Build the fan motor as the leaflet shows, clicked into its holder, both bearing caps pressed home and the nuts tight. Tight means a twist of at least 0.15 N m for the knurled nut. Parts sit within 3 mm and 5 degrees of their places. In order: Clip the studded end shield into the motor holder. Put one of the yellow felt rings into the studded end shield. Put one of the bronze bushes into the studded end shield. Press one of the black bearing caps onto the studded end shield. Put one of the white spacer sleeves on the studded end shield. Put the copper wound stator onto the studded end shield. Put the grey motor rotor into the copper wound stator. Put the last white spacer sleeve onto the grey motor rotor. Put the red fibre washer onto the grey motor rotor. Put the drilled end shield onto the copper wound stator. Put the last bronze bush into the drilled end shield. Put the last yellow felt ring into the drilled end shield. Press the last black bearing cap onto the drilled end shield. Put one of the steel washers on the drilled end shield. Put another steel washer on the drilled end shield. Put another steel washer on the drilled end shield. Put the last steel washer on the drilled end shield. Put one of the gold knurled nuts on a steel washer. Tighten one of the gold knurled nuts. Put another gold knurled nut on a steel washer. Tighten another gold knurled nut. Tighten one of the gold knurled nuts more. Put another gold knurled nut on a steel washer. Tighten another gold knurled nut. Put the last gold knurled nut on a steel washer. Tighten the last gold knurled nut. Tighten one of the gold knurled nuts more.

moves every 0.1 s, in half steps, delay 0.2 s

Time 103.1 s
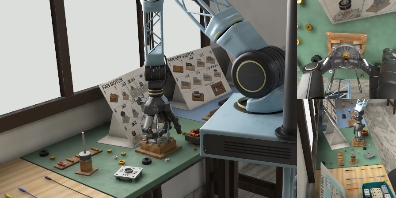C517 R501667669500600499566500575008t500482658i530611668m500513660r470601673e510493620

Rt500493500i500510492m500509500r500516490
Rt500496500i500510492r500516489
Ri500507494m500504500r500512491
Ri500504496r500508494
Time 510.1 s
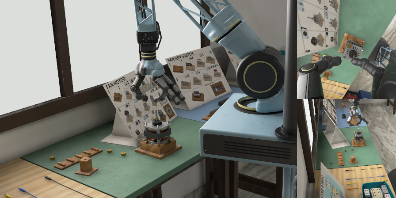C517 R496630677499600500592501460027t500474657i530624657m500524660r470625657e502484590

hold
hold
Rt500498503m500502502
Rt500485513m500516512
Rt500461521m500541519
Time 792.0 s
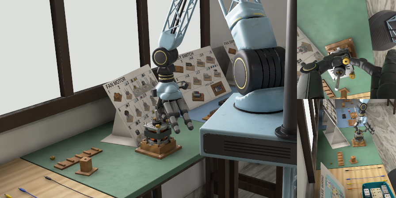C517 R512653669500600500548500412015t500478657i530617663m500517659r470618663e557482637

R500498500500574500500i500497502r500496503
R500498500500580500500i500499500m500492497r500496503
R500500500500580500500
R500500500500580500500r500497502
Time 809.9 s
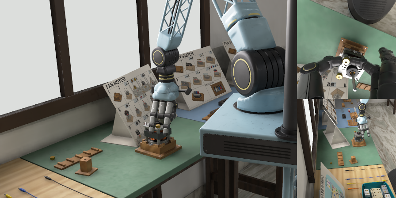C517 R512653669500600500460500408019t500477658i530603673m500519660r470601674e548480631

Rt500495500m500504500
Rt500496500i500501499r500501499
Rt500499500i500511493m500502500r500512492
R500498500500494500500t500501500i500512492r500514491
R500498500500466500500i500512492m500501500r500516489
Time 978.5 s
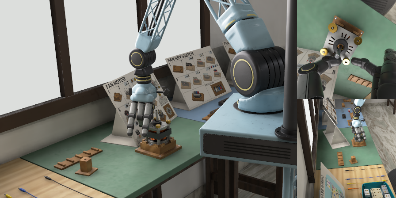C517 R490653667500600500483500401025t500474657i530618663m500523660r470615664e541485634

R500498500500420500500i500504496r500502498
R500500500500426500500r500503497
R500502500500454500500r500505496
hold
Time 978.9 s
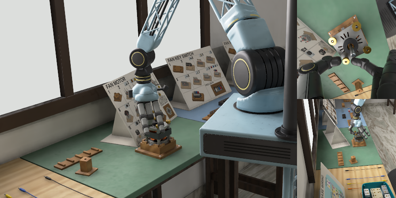C517 R490652667500600500542500409025t500474657i530623659m500523660r470621660e548487639

hold
Rt500502501m500498500r500501499
Rt500505501m500495500
R500500500500500500500m500495500
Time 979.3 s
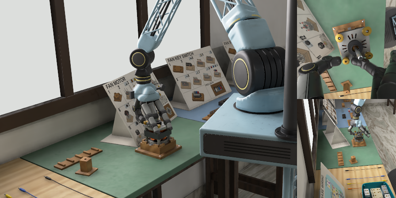C517 R490653667500600500554500416025t500474657i530624657m500523660r470625657e549487640

Rt500504500m500495500
Rt500499500m500495500
Rt500500499m500498499
Rt500502498i500496503m500495497r500497503
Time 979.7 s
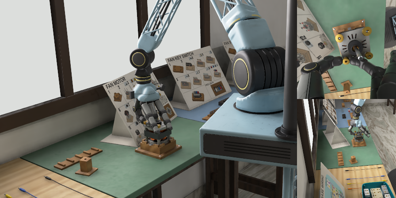C517 R490653667500600500554500416016t500477658i530624657m500517661r470625657e549487640

Rt500505497i500493506m500492495r500493506
R500500500500506500500t500506497i500492506r500493506
R500498500500534500500t500506498i500492506m500491496r500492506
R500498500500564500500i500492506r500492506e471488474
R500498500500578500500i500492505r500492506e464488470
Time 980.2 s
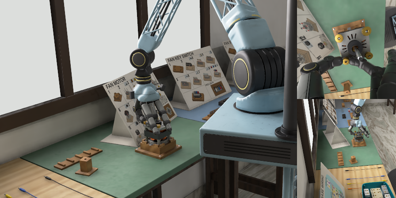C517 R490653667500600500550500413014t500479657i530617663m500516659r470618663e547487639

R500498500500580500500i500492505m500490496r500492505e467490471
R500500500500580500500i500492505r500492505e468490473
R502500499500574500500i500492504r500494504
R502498499500546500500i500492504r500493504
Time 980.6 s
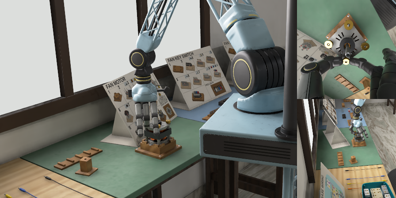C517 R490653667500600500486500401014t500479658i530606670m500516660r470607671e540485633

Ri500493504r500496502
hold
Ri500496503m500490495r500498501
Rt500504498i500498501m500493496
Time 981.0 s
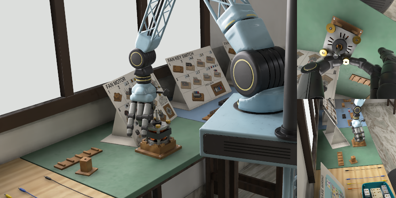C517 R490653667500600500466500406014t500479658i530598674m500516660r470601674e538484631

Rt500501499i500500499m500497499r500499500
Rt500499500i500502498m500501500r500501499
hold
Rt500499500
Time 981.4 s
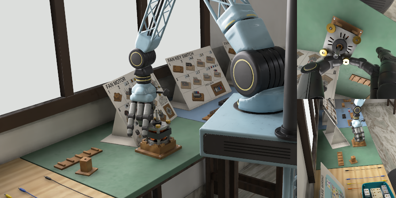C517 R490653667500600500467500406015t500478658i530596675m500517661r470599675e538484631

R500500500t500499500i500501500m500501500
Rt500497500m500503500
Rt500495500i500509496m500506499r500508496
Rt500496500i500515492m500505499r500514491
Rt500499500i500516490m500502500r500516489
R500500500500494500500i500515489r500514490
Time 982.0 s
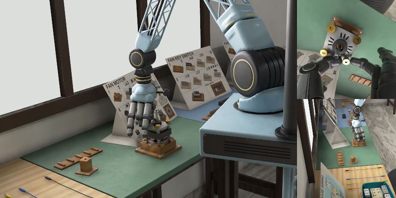C517 R490653667500600500467500406024t500474658i530603672m500522660r470605671e538484631

R500500500500466500500t500501500i500511491r500510492
R500500500500436500500i500508494r500506495
R500500500500422500500
R500500500500420500500i500502498r500505496
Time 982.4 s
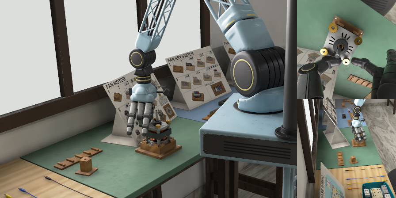C517 R490653667500600500484500401026t500474658i530621660m500523660r470621660e541485634

R500500500500420500500
R500500500500426500500r500502498
R500500500500456500500r500501499
R500500500500486500500
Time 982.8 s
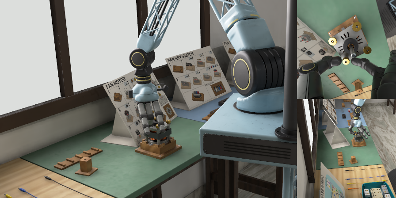C517 R490653667500600500543500410025t500474658i530624657m500523660r470624657e548487639

hold
hold
Rt500502500m500498500
Rt500505500m500495500
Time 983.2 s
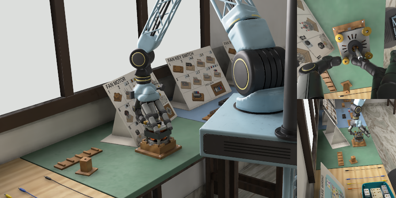C517 R490653667500600500554500416025t500474658i530624657m500523660r470625657e549487640

Rm500495500
Rt500504500m500495500
Rt500498500m500495500
Rt500500499m500497498r500499500
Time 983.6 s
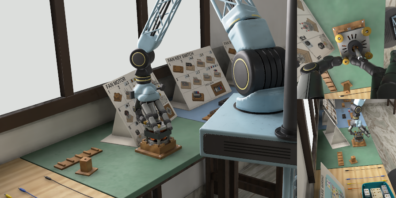C517 R490653667500600500554500416018t500478658i530624657m500519661r470625657e549487640

Rt500503498i500496504m500495496r500496504
Rt500506497i500493506m500492495r500493506
R498500501500504500500i500493506r500492506
R500498500500532500500t500506498i500492506m500491496r500490508
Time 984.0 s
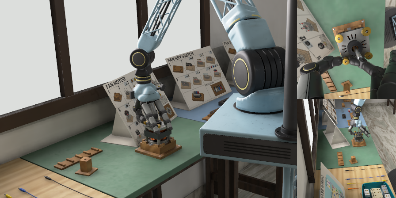C517 R490653667500600500554500416016t500478657i530621660m500517660r470622660e548487640

R500498500501564502500i500492506r500494504
R497498499500578500500i500492505r500497502
R499500498500580500500i500492505m500490496r500499501
R500500500500580500500i500492505
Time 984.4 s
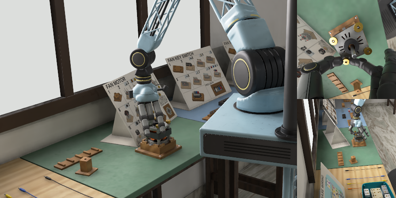C517 R490653667500600500517500401014t500479657i530611667m500517660r470607671e544486636

R500498500500574500500i500492505r500502499
R500498500500546500500i500492505
R500500500500516500500i500493504
hold
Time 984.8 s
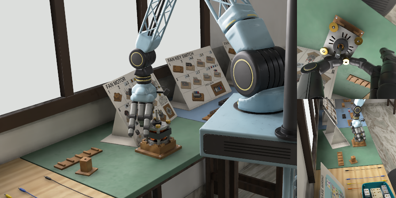C517 R490653667500600500467500405014t500479658i530602673m500516660r470608671e539484632

hold
Rt500504498i500499500m500493497r500501499
Rt500501499i500501500m500497499
Rt500499500m500501500r500501500
hold
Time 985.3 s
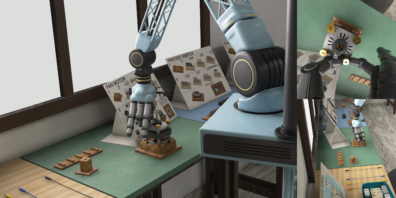C517 R490653667500600500467500406014t500479658i530597676m500517660r470605672e539484632

Rt500499500
Rt500499500m500501500
Rt500497500m500503500r500499501
Rt500495500m500504500
